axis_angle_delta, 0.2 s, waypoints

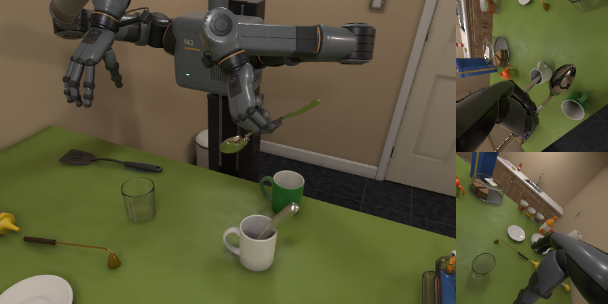R 576 -39 308, 0 0 -100, 100 0 0, 96, tips 17 -13 122, 29 106 124, 6 107 125, -18 107 121. L 490 335 270, -46 60 -65, -86 -14 48, 0, tips 17 -40 122, 24 -54 124, 6 -53 123, -13 -52 120. Camera 1158 544 628, -78 -35 -53, -42 91 2

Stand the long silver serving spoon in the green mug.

right position: 0.0 0.0 0.0
left position: -1.6 3.0 0.0; rotation: 0.94 0.25 -0.22 9.1; thumb: 0.3 -2.4 -1.1; index: -0.1 1.8 -0.9; middle: 0.0 0.7 -0.3; ring: 0.0 0.1 -0.1
